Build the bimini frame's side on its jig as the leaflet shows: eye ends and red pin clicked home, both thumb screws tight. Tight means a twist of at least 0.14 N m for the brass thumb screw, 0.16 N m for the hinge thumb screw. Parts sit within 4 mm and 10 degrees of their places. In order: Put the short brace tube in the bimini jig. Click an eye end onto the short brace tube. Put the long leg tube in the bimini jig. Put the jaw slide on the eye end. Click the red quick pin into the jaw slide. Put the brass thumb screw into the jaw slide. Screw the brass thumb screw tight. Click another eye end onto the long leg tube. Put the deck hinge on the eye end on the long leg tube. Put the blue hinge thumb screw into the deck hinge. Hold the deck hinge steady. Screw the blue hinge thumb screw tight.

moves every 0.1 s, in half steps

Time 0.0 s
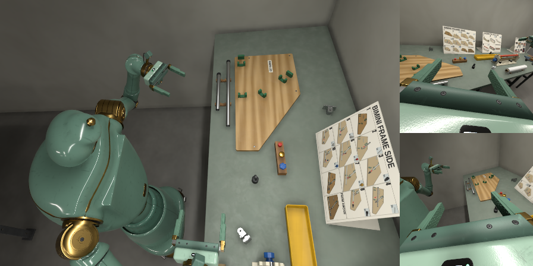C558 R477672288512519597599499488110e428720224 L451678420585519450449501414110e370733450

hold
R498492500e490484486 L498492500e494492502
R496476500e476454466 L496478500e488474504
R494460500500500498500e468428458 L496462500e482456506
R496450498e470418462 L496450500500500498500e482444510
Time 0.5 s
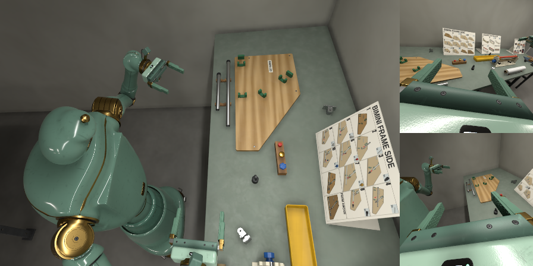C558 R476666288512519597599498488110e424711218 L450672420585519450449501414110e368727451

R500448498e476420470 L498448500e488442512
R502454500e482426478 L500452500e490446512
R502464500e482438484 L502462500e488452506
R502478500e480450486 L502478500500500502500e484466498
R502494498500500502500e486472490
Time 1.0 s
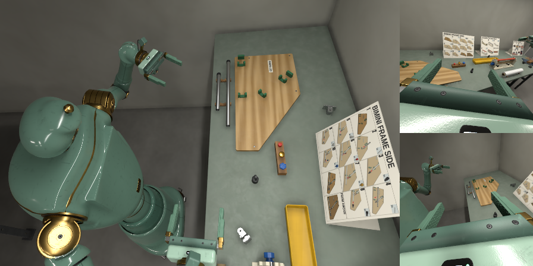C558 R477656288512519597599498488110e419692212 L451662420585519450449501414110e365713453

hold
L502500500
hold
hold
R474488500492504502500 L498476488496508494500
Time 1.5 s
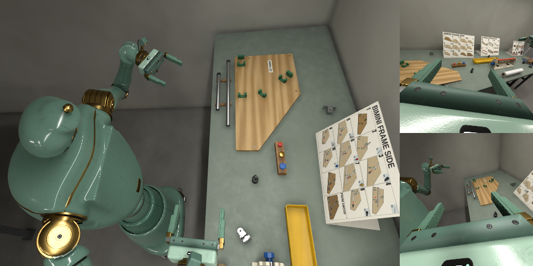C558 R477656288512520597599499488110e418691212 L451662420584519450449501414110e365713453

R450480497484508506500 L500448474492520488500
R424472493476510510500 L500420460486530480500
R404468489468512514500 L501400448482538474500
R390464487462516516500 L499384442480544470500
R384464485462518518500 L499376440478548468500
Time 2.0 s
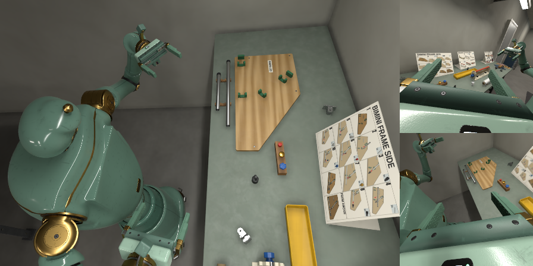C558 R453648285520547586597505475110e409677202 L451637407564493424424504435110e381707458

R380468479464520520500 L501376434474548468500
R380480473466522522500 L507382430468546468500
R382510465474524528500 L517398426462544470500
R390538459484526534500 L527416424460542474500e635508434
R428546469496518528500e312446480 L527444436466530482500e611518427
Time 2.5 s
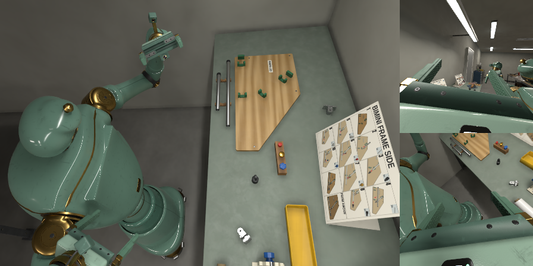C558 R423650277523571567585518451110e388662194 L456610388523457413406513469110e411698454

R472542484506510518500e322432504 L523470452476516492500
R492538492510508512500e370448518 L520486470480510498500
R498538494510506512500e412464521 L524488474482510498500
R502538490512506510500e434476521 L526488470484508498500
R506552488516508512482 L538496460482506504463
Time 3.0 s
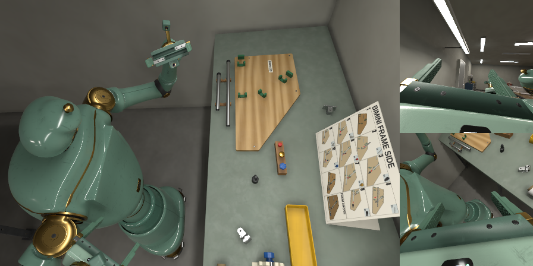C558 R422662274519567572579533448110e355649197 L463606379514442420404511476110e425703441

R520580490526510512500 L567512451476500516500
R536602498534510512460 L593536449476492528460
R550610505536508510474 L602566463484480540463
R550600513532504506483 L592584483493472544500
R538578516522502504500 L560576501504474536500
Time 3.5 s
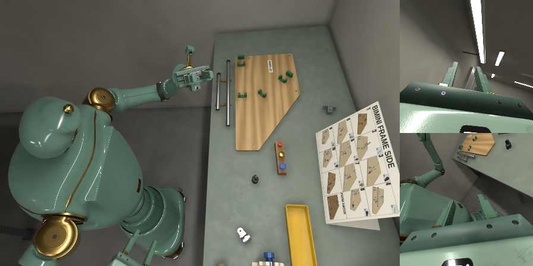C558 R433688275518544588572556458053e357653196 L487621369542439433410478463041e425706438

R528558518514502500500 L534562506508480526500
R526550516514502500500 L528560512510482524500
R530558518516500500500 L534570520512478526500
R540576532518500496500 L544596535522468534500
R543590551518498492500 L545620547530462540500
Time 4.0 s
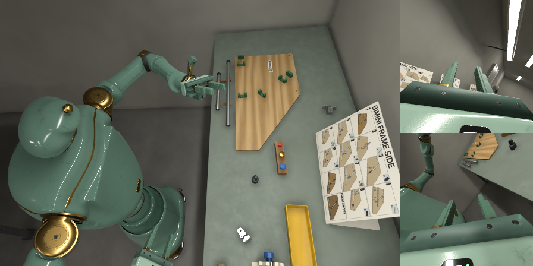C558 R442706282518529594572561467053e373662193 L496641375571463440429463439041e412677461

R539594568514496488500 L537632554534460542500
R529592582508494484500 L527634554536462540500
R519584596500494480500 L515632556538466534500
R507572606492494476500 L503628556536470530500
R491560614484494474500 L499626558536472528500
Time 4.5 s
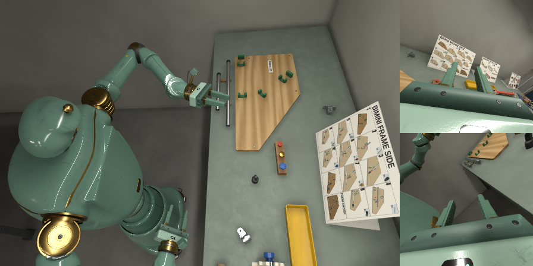C558 R447729307516524596584548474053e398684199 L501677390593505463466471411041e404669466

R477548620478494472500 L499626556536472524500
R469538622472496470500 L499626554536474522500
R463530618466496470500e651472590 L499624550536476524500
R461524612464496472500e657460620 L497622550536478524500
R459526600462494474500e636466640 L497616548532482524500
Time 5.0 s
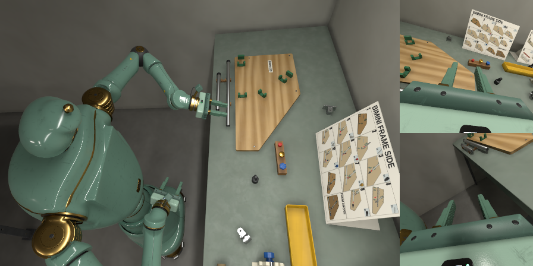C558 R437739339520544587594516470053e431686221 L501711405593534491490499400041e405673465

R465520582468494478500 L496594540526486520500
R471516562476494482500 L494570530520488516500e522506488
R482508542484496488500 L496546516514492512500e518506490
R490502528490498494500 L498526508508494508500e510508494
L498514504504498504500e506504496
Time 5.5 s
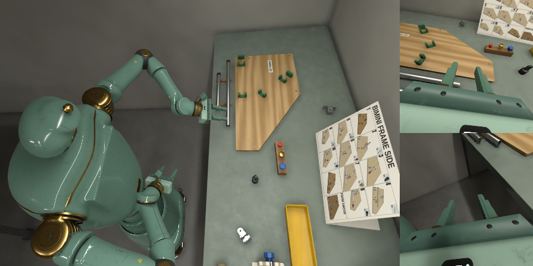C558 R432742353523556580596499473053e447683248 L500726410589546504498512401041e410676463

hold
hold
hold
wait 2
L498496500
hold
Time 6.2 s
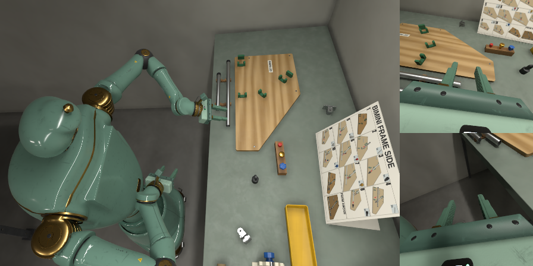C558 R432742353523556580596499473053e447683248 L500726410589546503497512401041e410676463

hold
hold
L500500500
B502502501
B504506502
B507510503
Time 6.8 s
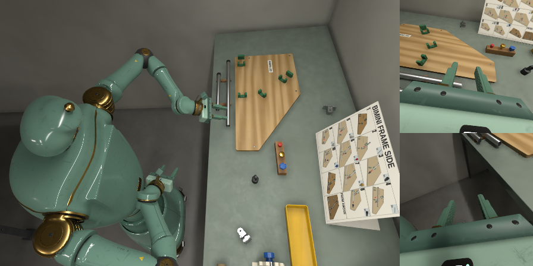C558 R433742354523556580596499473053e449683250 L501726412589546504498512401041e410676464

B510513504
R500500502 B512517505
B515521506
R500500502 B517524507
B519526508
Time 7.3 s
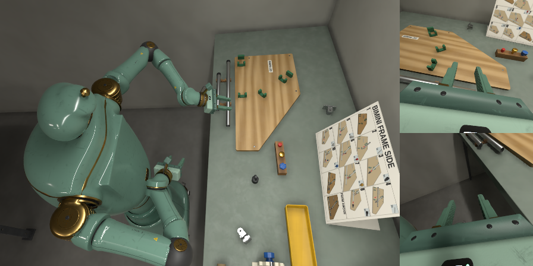C558 R440742367521556580597499475053e457683261 L507726427589546506500512401041e415676475

B521529509
B523532510
B525535510
B526537511
B527539511
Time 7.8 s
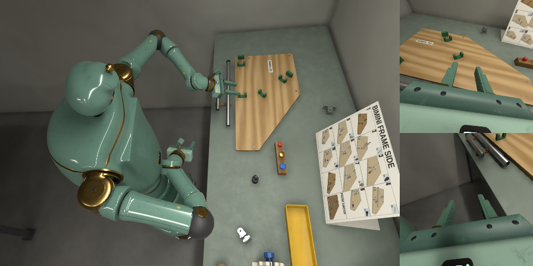C558 R452742388518556581598499479053e473683283 L517726451588546509504512401041e422676494

B529540512
B530541512
B530542512
B530542513
B530542513
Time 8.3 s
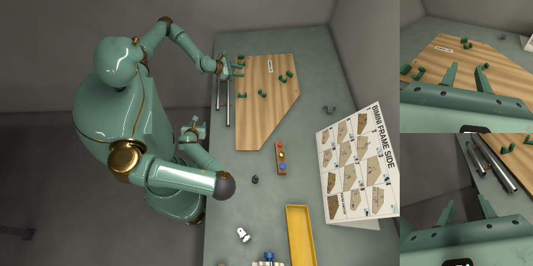C558 R466742415514556582599499484053e491683310 L527726481588546513509512401041e431676520

B530542513
B529541512
B529541512
B528540512
B527538511
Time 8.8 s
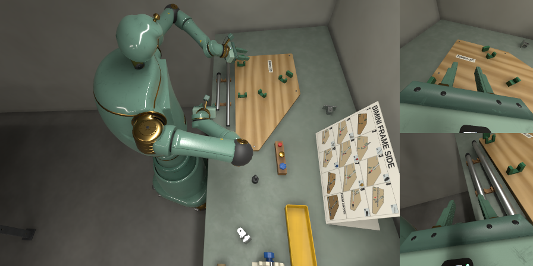C558 R478742442510556582599499488053e508683339 L536726510587546517513512402041e438676545

B526536511
B524534510
B522531509
B521528509
B518525508
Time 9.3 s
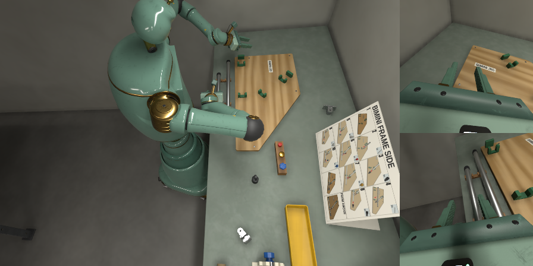C558 R486742464507556583600499492053e521683362 L542726534587546520517512402041e443675565

B516522507
B514519506
B511516505
B509512503
B506509502
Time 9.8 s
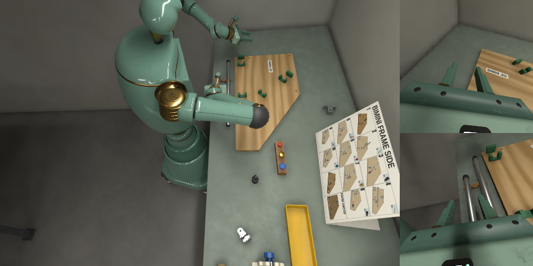C558 R490742475506556583600499494053e527683375 L545726546586546522518512402041e445676577

B503505501
hold
hold
hold
hold
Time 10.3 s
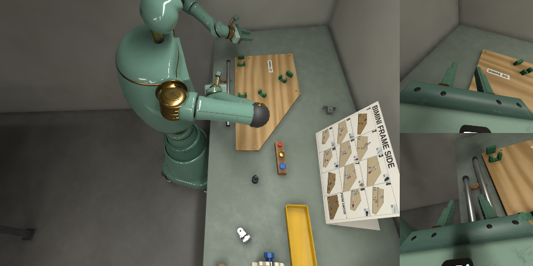C558 R490742475506556583600499494053e528683377 L545726546586546522519512403041e446676578

hold
R502526502488500502493
R504552504478500502491
R502560506480500502500
R502558502486500500500
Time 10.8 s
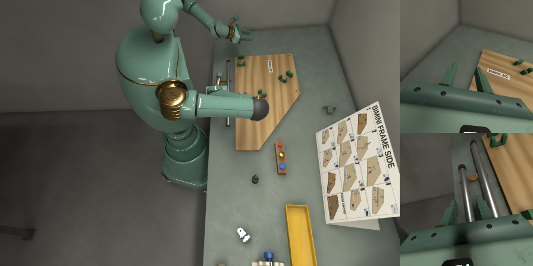C558 R491752477505566575600500494044e528682384 L545726547586546522519512403041e446676578

R500542500
R498526498
R498512500
hold
hold
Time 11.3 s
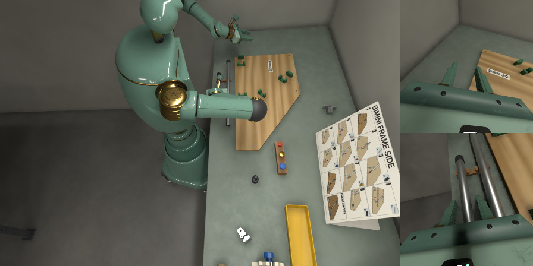C558 R491758476505567574600499494044e527686385 L545726546586546522519512403041e446676578

R500498498500500500460
R500498498500500500460
R500498500500500500461
hold
hold
hold
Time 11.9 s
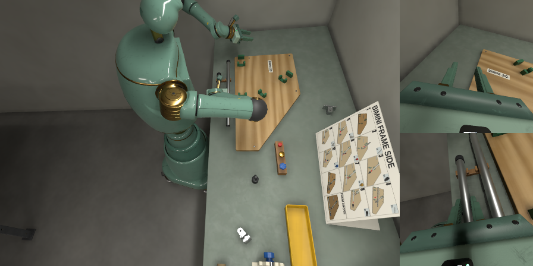C558 R491758476505567574600499494021e527686385 L545726546586546522519512403041e445676578

hold
hold
R498498500
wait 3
R500474500
R504450498500502500500
R530442496498512502500
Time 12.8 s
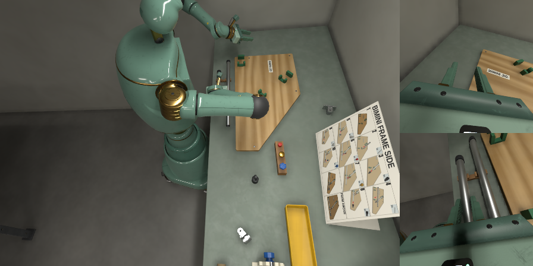C558 R492751476506567574600499492021e529682386 L545726547586546522519512403041e445676578

R562444497496522502500
R596456497496532500500
R618470495496538500500
R630480492496542500500
R632486490496544500500
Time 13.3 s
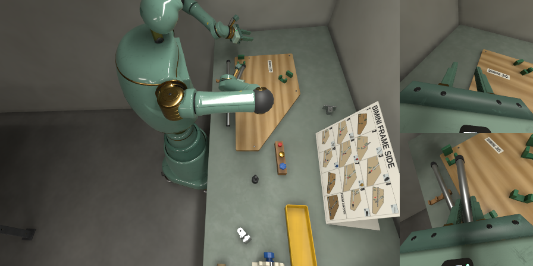C558 R522742475529571565592500460021e530668382 L545726546586546522519512403041e445676578

R632496490500546500500
R630504490502546498500
R622510485502542496500
R614514485502540494500
R596516487504534496500
